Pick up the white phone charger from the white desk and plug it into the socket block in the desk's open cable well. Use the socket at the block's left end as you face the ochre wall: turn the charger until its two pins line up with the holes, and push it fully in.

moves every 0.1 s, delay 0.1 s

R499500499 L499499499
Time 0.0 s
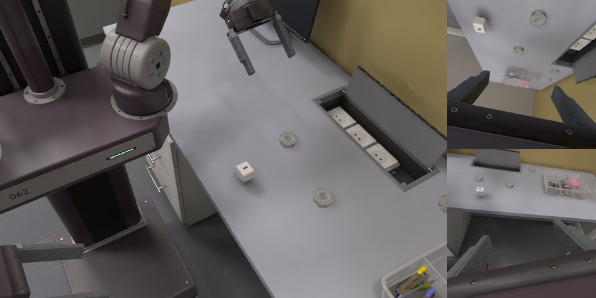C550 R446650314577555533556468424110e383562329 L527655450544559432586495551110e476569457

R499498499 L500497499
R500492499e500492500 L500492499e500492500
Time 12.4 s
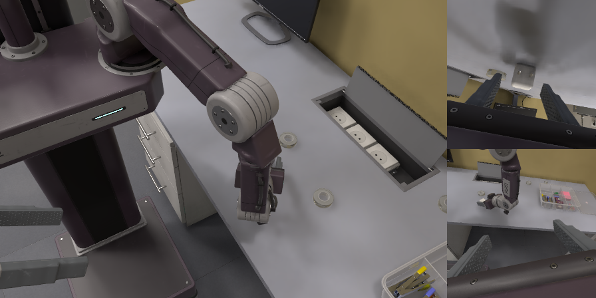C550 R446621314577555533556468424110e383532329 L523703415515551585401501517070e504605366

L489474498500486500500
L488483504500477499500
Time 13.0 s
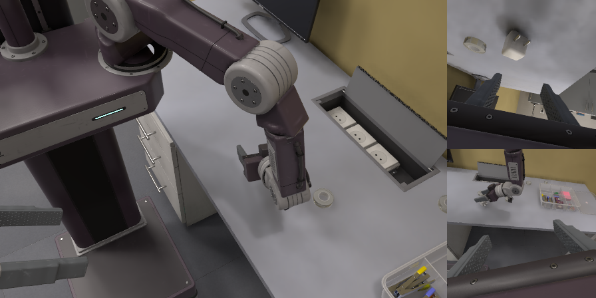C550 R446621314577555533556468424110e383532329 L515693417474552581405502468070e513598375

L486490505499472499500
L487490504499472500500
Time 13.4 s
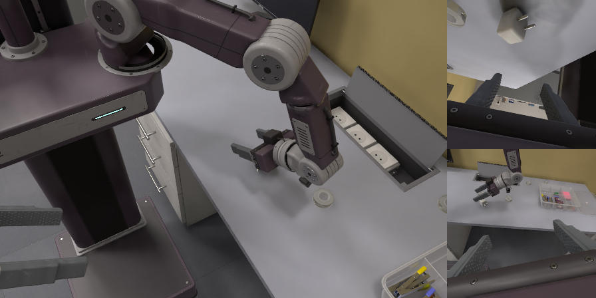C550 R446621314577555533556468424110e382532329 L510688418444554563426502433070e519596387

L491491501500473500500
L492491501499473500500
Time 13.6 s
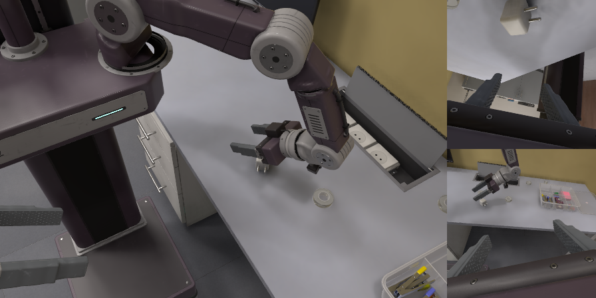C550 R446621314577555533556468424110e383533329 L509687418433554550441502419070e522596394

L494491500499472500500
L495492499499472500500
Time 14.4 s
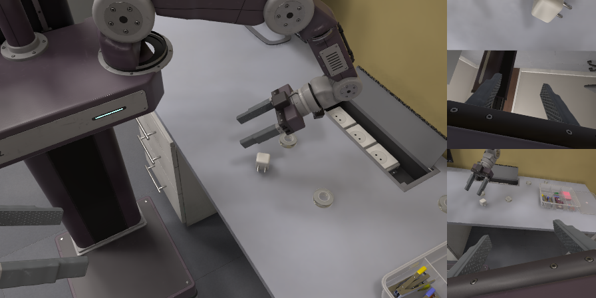C550 R446621314577555533556468424110e383533329 L508680417417554484519499402070e524594423

L505493499499473501500
L507493499499472501500
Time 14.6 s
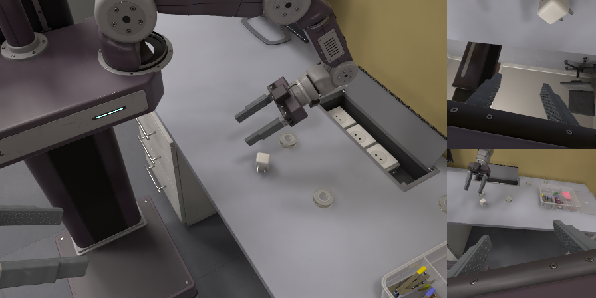C550 R446621314577555533556468424110e383533329 L509679417422553467538498408070e523593431

L508494500499472501500
L510494501499473501500
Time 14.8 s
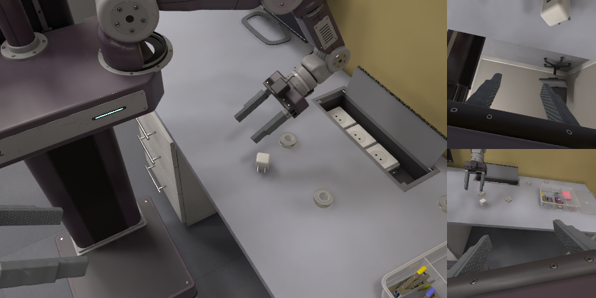C550 R446621314577555533556468424110e382533329 L511678417430552451557498418070e521592438

L511494502499473501500
L513494503499473501500
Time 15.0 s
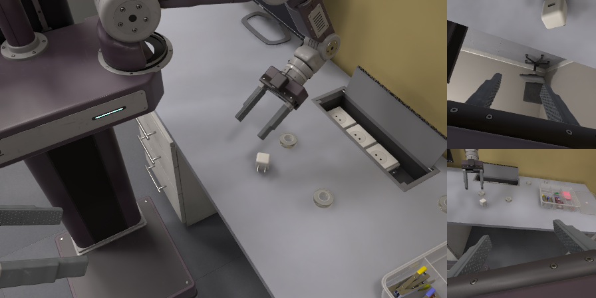C550 R446621314577555533556468424110e382533329 L513677417441551438572498431070e518591444

L515495504498473501500
L516495504498473501500
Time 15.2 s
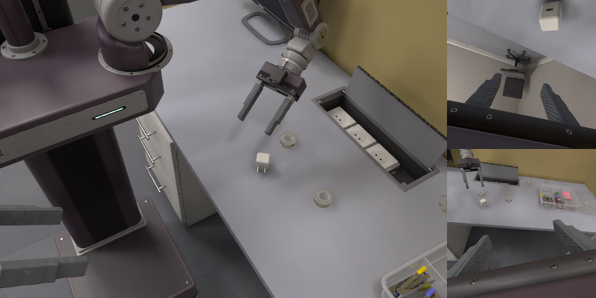C550 R446621314577555533556468424110e383533329 L517676418454550426584498446070e515590450

L515496505498475502500
L514496505499478502500
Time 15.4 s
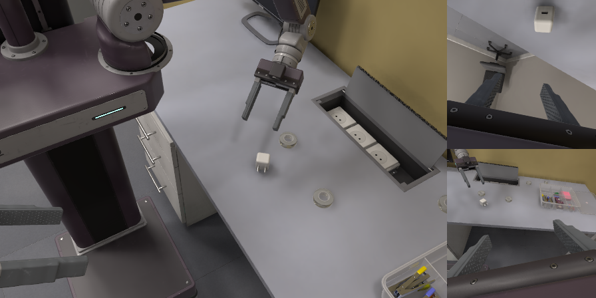C550 R446620314577555533556468424110e382533329 L520675419469548418593499464070e512590455

L512497504499483501500
L508498503499488500500
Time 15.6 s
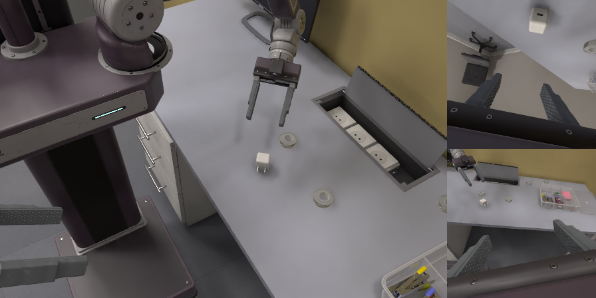C550 R446620314577555533556468424110e383533329 L523674421479547414597500476070e510589458

L503499501500493500500
hold
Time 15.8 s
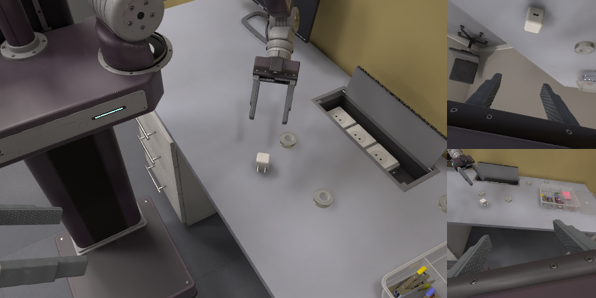C550 R446620314577555533556468424110e383533329 L524674421484547413598500482070e509588459

hold
hold
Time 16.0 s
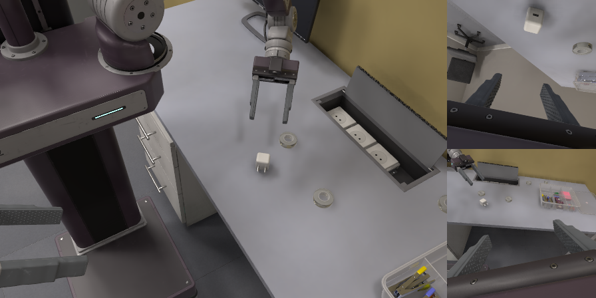C550 R446620314577555533556468424110e383533329 L524674421485547413598500483070e509588459

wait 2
L500499499
hold
L499499499
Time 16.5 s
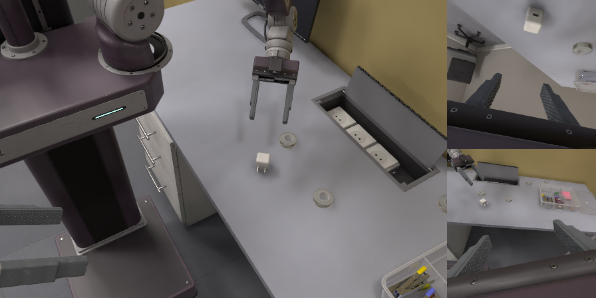C550 R446620314577555533556468424110e383533329 L524674421485547413598500482070e509588459

hold
hold
hold
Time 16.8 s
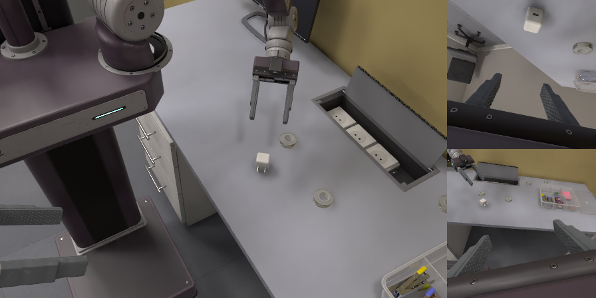C550 R446620314577555533556468424110e383533329 L524674421485547413598500482070e509588459

R499504500e500505500 L499504499e500506500
R499512499e500512500 L499512499e500513500
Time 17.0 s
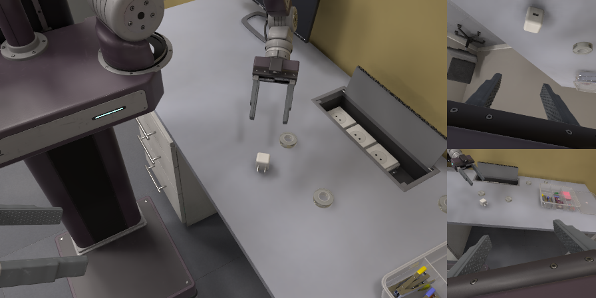C550 R446621314577555533556468424110e383533329 L524675421485547413598500482070e509588459

R499520499e500520499 L499519499e500521500
R499525499e501523498 L500524500e500526500
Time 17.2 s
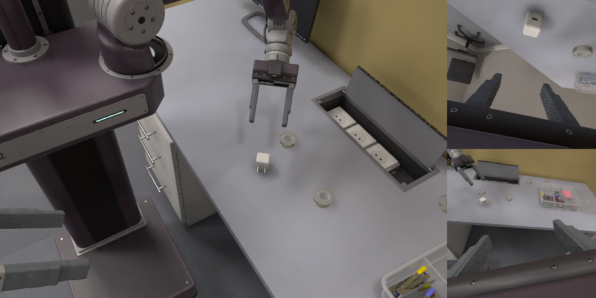C550 R446626314577555533556468424110e383537328 L524679421485547413598500482070e509593459

R499527500e501524497 L500526500e500528500
R499523500e501522498 L499523499e500524500
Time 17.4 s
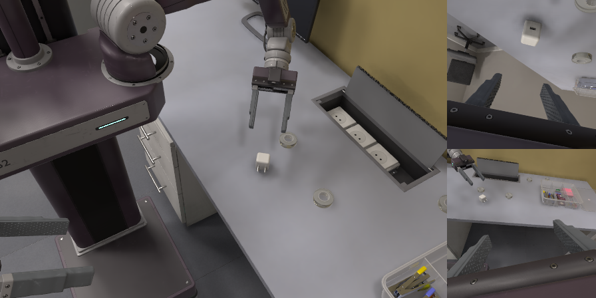C550 R446632314577555533556468424110e383543328 L524685421484547413598500482070e509599459

R499519499e500520500 L499519499e500520500
R499519499e500520501 L499518500e500519500
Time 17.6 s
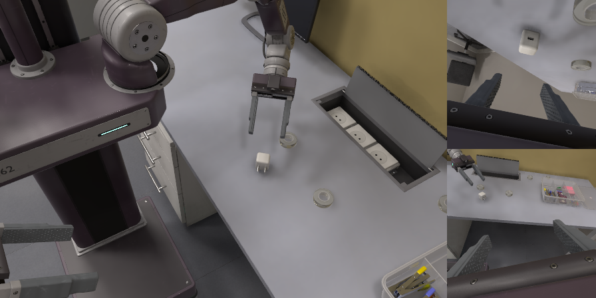C550 R446636314577555533556468424110e383547328 L524690421485547413598500482070e509603459

R499517500e499519503 L499516500e500517500
R499509500e499513505 L499509500e500511500
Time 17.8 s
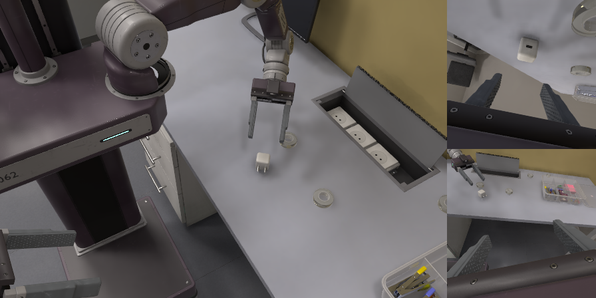C550 R446640314577555533556468424110e383551328 L524694421485547413598500482070e509607459

hold
hold
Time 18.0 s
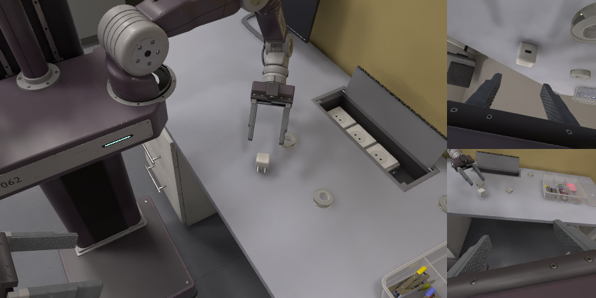C550 R446640314577555533556468424110e382552329 L524694421485547413598500482070e509608459

hold
hold
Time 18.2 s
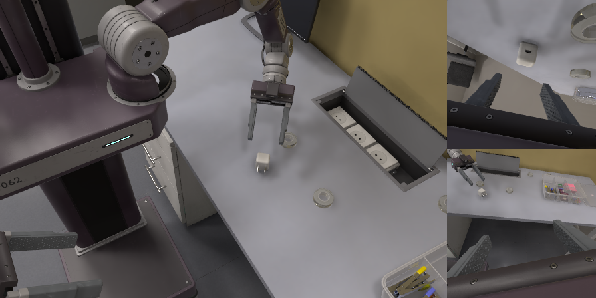C550 R446640314577555533556468424110e382552329 L524694421485547413598500482070e509608459

L499501498
L498506492
L497513486
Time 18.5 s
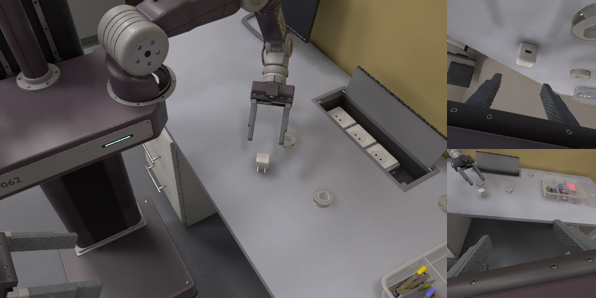C550 R446640314577555533556468424110e382552329 L524695420485547413598500482070e509608459

L497520486499500501500
L497523489
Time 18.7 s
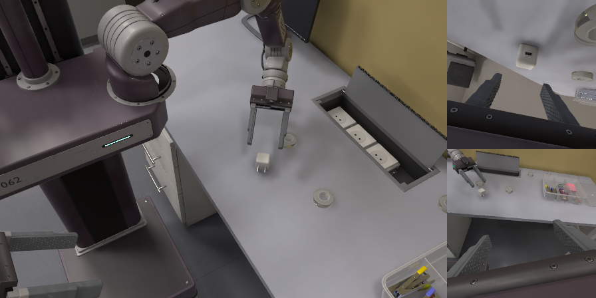C550 R446640314577555533556468424110e382552329 L524698417484547413598500482070e510612458

L498523494
L499521498
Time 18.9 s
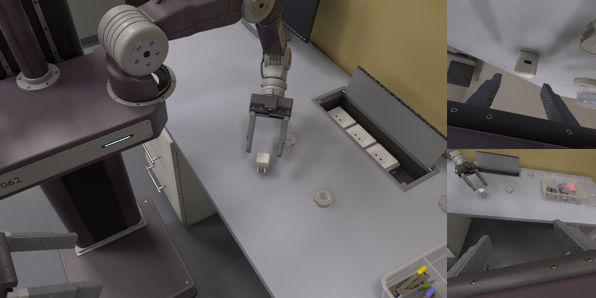C550 R446640314577555533556468424110e383552329 L523703415484546413598501482070e510617457

L499517500
L499513500
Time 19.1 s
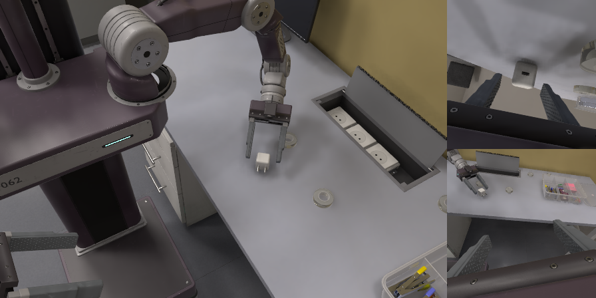C550 R446640314577555533556468424110e382552329 L523708415484546413598501482070e510621457

L500507500
hold
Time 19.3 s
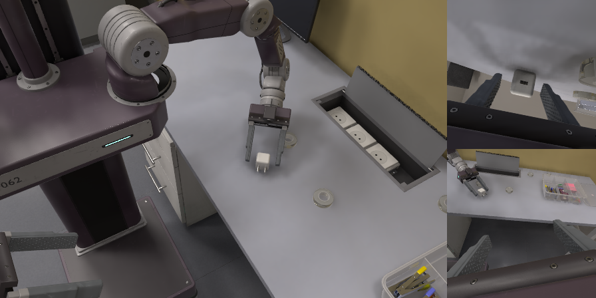C550 R446640314577555533556468424110e382552329 L523710415484546413598501482070e510623457

hold
L499499500500500499460
L499499500500500500460
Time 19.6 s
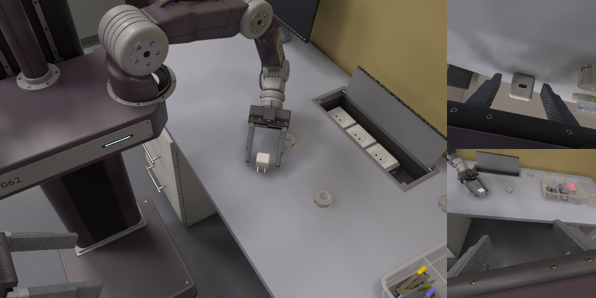C550 R446640314577555533556468424110e382552329 L523711415484546413598500482070e510623457

L499499499500500500460
L499500499500501500460
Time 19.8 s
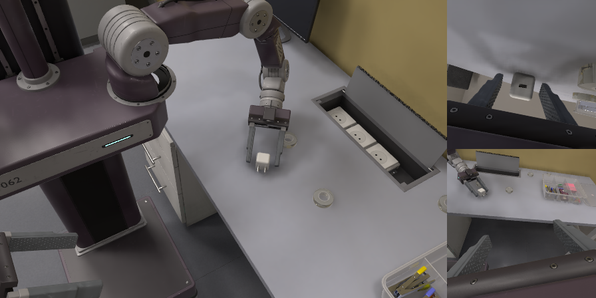C550 R446640314577555533556468424110e382552329 L523711415484546413598501482037e510623457

L500500500500500500490
L500500500500500500490
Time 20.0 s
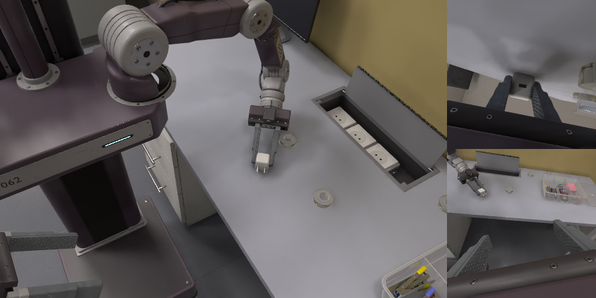C550 R446640314577555533556468424110e382552329 L523711415483546413598501482035e510623456

L499500500500500500490
hold
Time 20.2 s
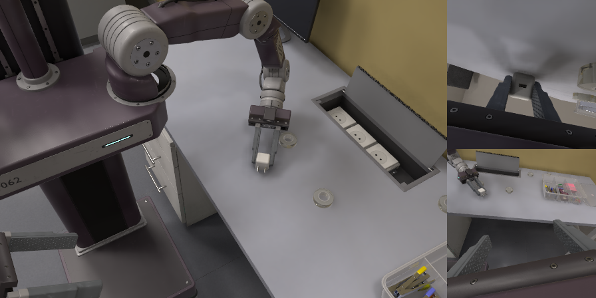C550 R446640314577555533556468424110e383552329 L523711415484546413598501482035e510623456

hold
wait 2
L503491503505503496500
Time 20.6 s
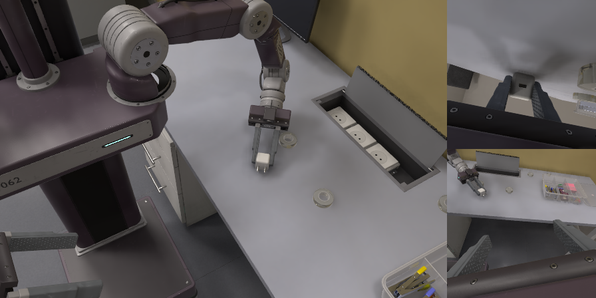C550 R446640314577555533556468424110e383552329 L523711415484546413598501482035e510623456

L509483509510507493500
R499500499 L517476517515509490500
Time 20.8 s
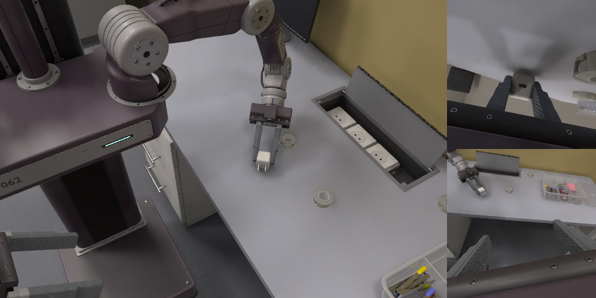C550 R446640314577555533556468424110e383552329 L525707417483553417597497478035e511616456

L523475523518511488500
L529481528520511487500
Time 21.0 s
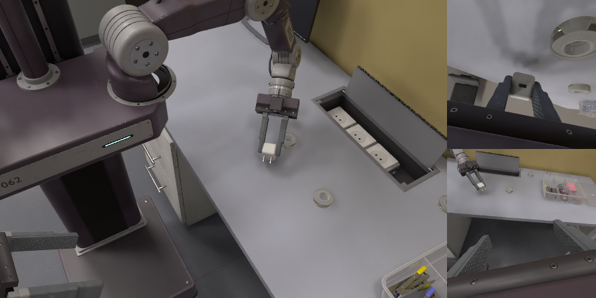C550 R446641314577555533556468424110e383552329 L530702422482565426595492469035e513605453

L533490531520511486500
L536495534521510485500
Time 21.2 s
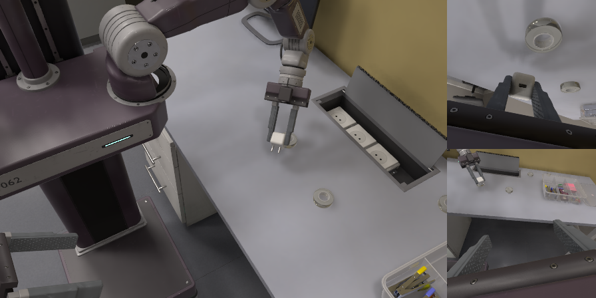C550 R446641314577555533556468424110e383552329 L537700428483577438591488460035e514598450

L537496535521510485500
L538496535521510485500
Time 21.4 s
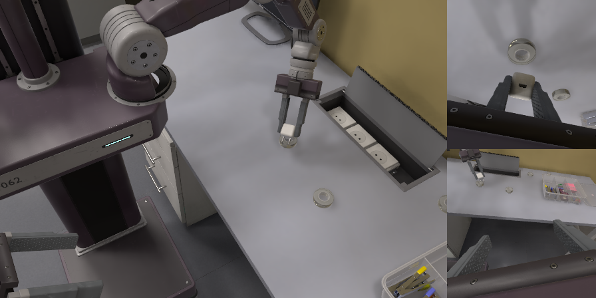C550 R446641314577555533556468424110e383552329 L545699436488587452586485451035e514594447

L538496535521510485500
L539495535522510485500
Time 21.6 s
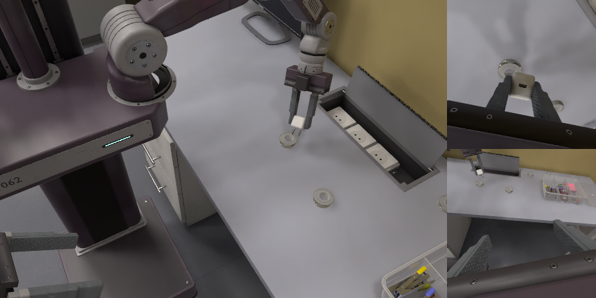C550 R446641314577555533556468424110e382552329 L553698444495594466580484443035e514592445

L540495536522510485500
L541495537522510485500
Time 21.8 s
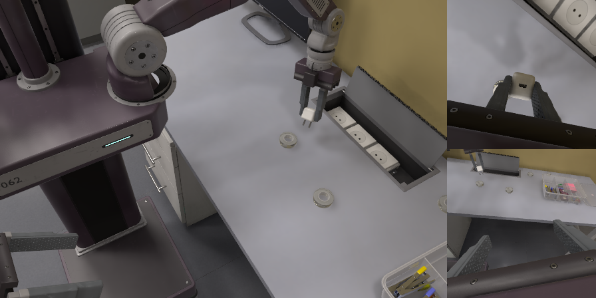C550 R446641314577555533556468424110e382552329 L562697451503598482574485434035e515590443

L541495537521510485500
L542496536521511485500
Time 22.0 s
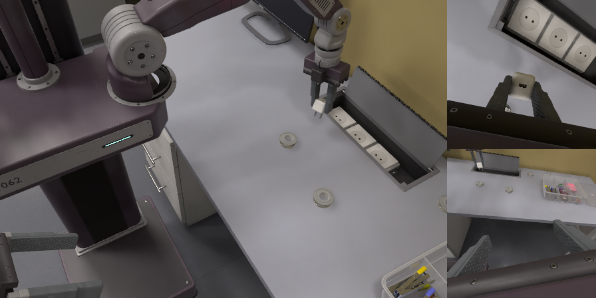C550 R446641314577555533556468424110e383552329 L571696459513599496567488427035e516590442

L541498536521511485500
L536505532519510485500
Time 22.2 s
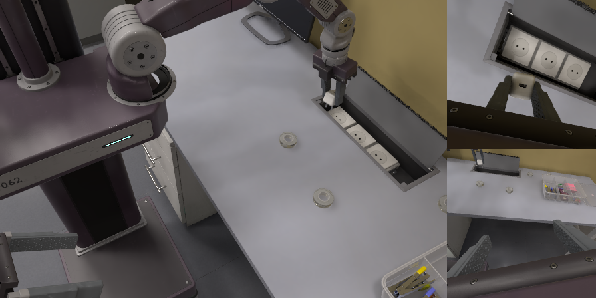C550 R446641314577555533556468424110e383552329 L580696467523597509560493420035e517592441

L530511526516509486500
L520515517512508490500
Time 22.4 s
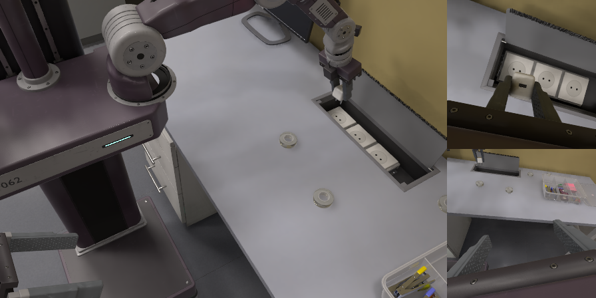C550 R446641314577555533556468424110e383552329 L587698473534592518554497416035e518596441

L510514509508505493500
L503509504504503496500
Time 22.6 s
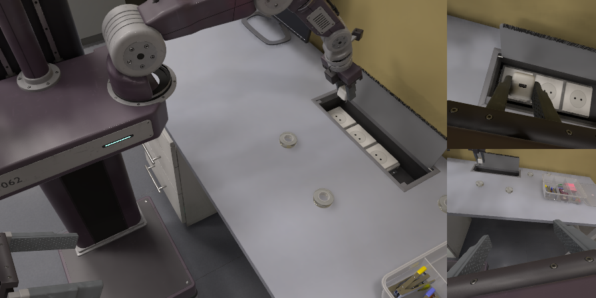C550 R446641314577555533556468424110e382552329 L590701475539589523550500413035e518599441

hold
hold
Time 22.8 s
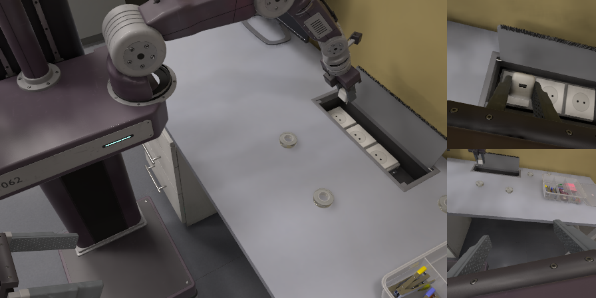C550 R446641314577555533556468424110e382552329 L590702475541588523549500413035e518599441

hold
hold
hold
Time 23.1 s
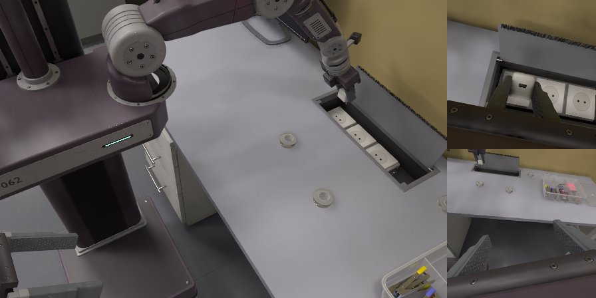C550 R446641314577555533556468424110e382552329 L590703475541588523549500413035e518600441

L498503500
L498509500
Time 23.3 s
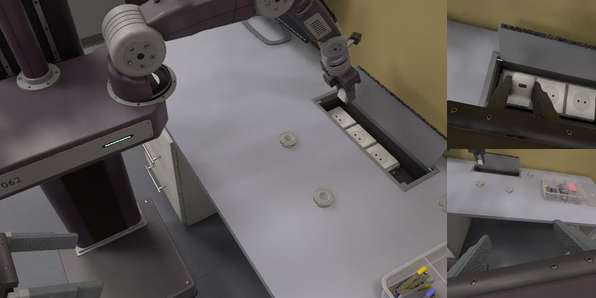C550 R446641314577555533556468424110e382552329 L590703475540589523549500413035e518600441

L499514501500499500500
L499515501
